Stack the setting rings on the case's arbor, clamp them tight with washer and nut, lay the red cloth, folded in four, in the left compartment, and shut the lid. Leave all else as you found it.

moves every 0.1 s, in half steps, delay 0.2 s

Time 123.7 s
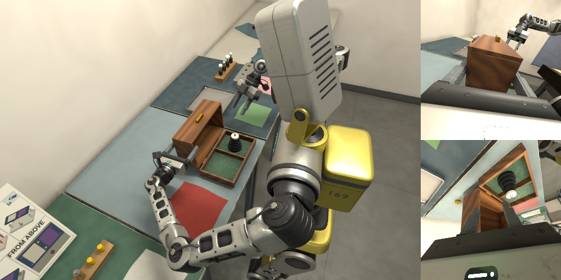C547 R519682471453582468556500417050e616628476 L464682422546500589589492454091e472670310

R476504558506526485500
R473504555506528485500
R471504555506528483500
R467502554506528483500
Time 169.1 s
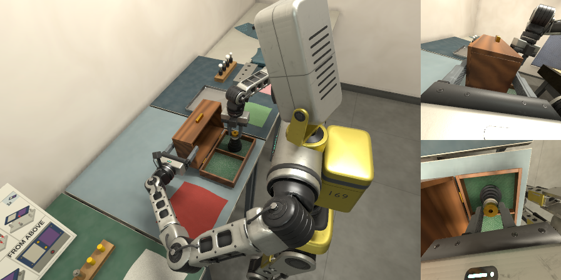C547 R516697445500600500594500466035e573643490 L464682422546500589589492454091e472670310

R500500500500500500495
hold
R500500500500500500495
hold
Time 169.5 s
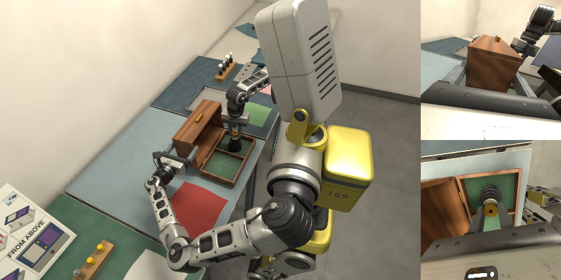C547 R516697446499600500594500466028e573643490 L464682422546500589589492454091e472670310

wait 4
R500500500500518500500
R500500500500550500500
R500500500500572500500
R500500500500578500500
R500500500500578500500
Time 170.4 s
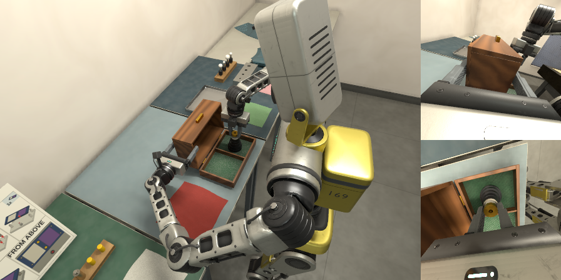C547 R515697446499600500587500450028e573643490 L464682422546500589589492454091e472670310

R500500500500578500500
R500500500500578500500
R500500500500576500500
R500500500500576500500
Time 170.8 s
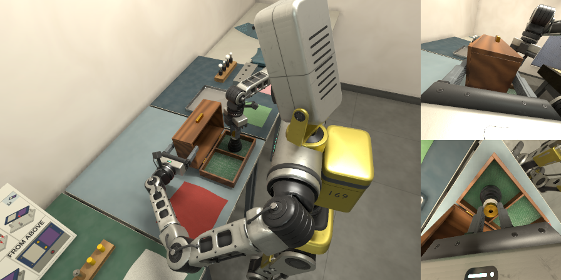C547 R515697446500600500543500410028e573644490 L464682422546500589589492454091e472670310

R500500500500578500500
R500500500500578500500
R500500500500578500500
R500500500500578500500
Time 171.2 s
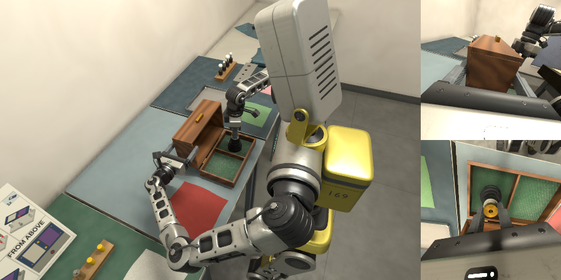C547 R515697446500600501486500401028e573645489 L464682422546500589589492454091e472670310

R500500500500578500500
R500500500500578500500
R500500500500578500500
R500500500500578500500
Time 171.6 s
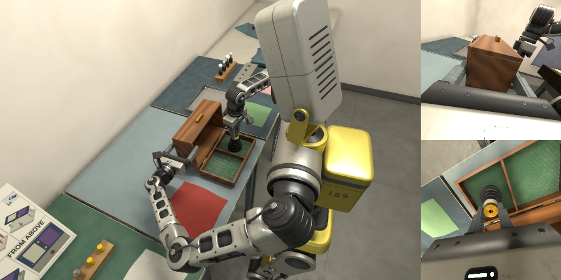C547 R515697446500600501432501426028e573646489 L464682422546500589589492454091e472670310

R500500500500578500500
R500500500500578500500
R500500500500578500500
R500500500500578500500
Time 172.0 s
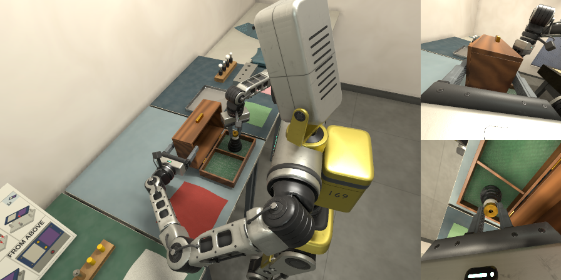C547 R515697446500600500403501477028e573647489 L464682422546500589589492454091e472670310

R500500500500560500500
R500500500500528500500
hold
hold
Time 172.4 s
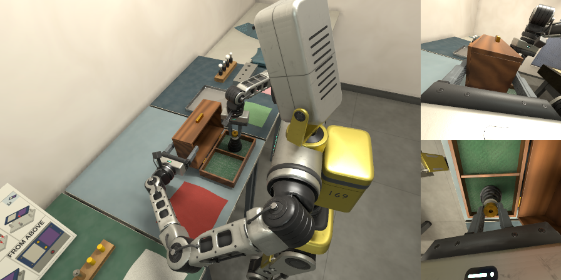C547 R515697446501600500405501531028e573648489 L464682422546500589589492454091e472670310

R500500500500500500516
hold
hold
hold
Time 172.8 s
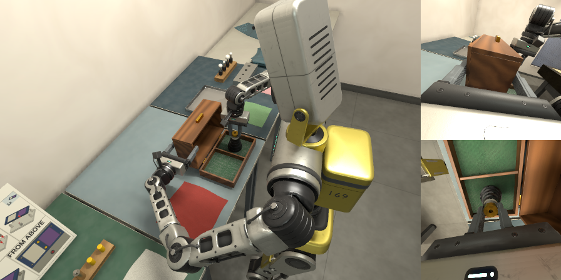C547 R515697446501600500406501534028e573648489 L464682422546500589589492454091e472670310

hold
R500500500500474500500
R500500500500426500500
R500500500500392500500
R502500500500384500500
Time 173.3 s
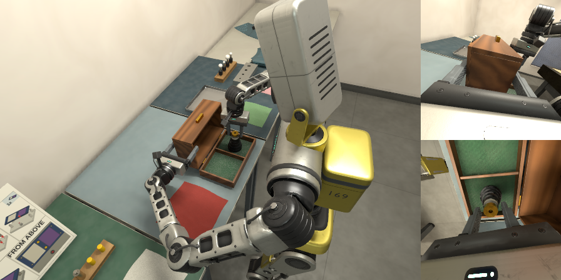C547 R515697446501600500404501526044e573648489 L464682422546500589589492454091e472670310

R502500500500384500500
R500500500500382500500
R500500500500382500500
R500500500500384500500
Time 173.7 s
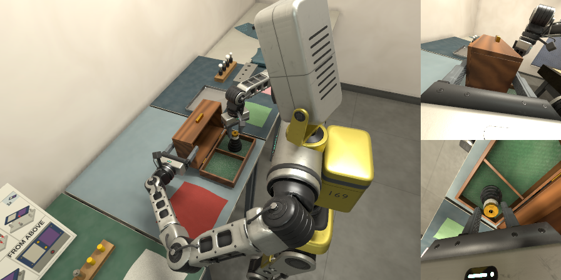C547 R515697446500600500417501445044e573647489 L464682422546500589589492454091e472670310

R500500498500384502500
R500500498500382502500
R500500500500382500500
R500500502500384500500
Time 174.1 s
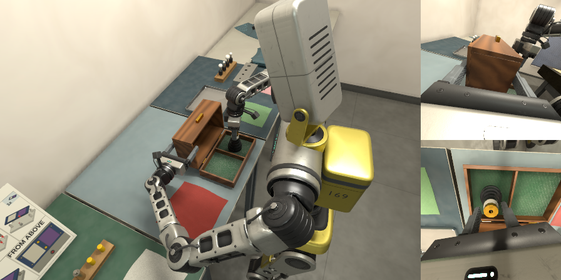C547 R515697446499600500491500400044e573646489 L464682422546500589589492454091e472670310

R500500502500384500500
R500500500500382500500
R500500500500410500500
R500500500500458500500
